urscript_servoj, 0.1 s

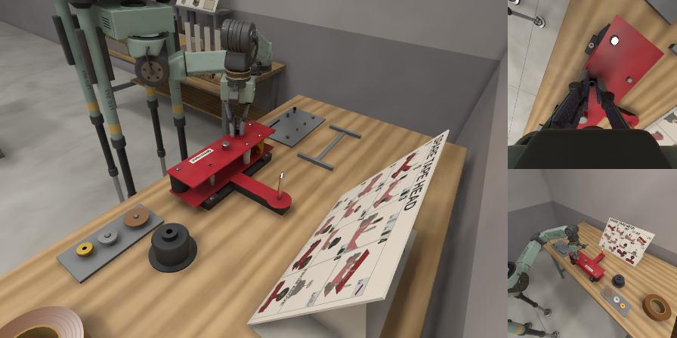R joints -59 92 64 115 77 114 -10, 634 32 109, 0 2 -100, 75 66 1, 10. Torso joints 582. Base. Camera 1178 -444 522, -56 56 -61, 68 73 5
servoj([-1.0331, 1.6018, 1.1095, 2.0099, 1.3376, 1.9870, -0.1789])
rq_move(233)
set_torso([0.582])
set_base([0.000, 0.000, 0.0000])

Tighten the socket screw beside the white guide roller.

servoj([-1.0215, 1.5739, 1.0899, 2.0116, 1.3505, 2.0110, 0.1533])
rq_move(255)
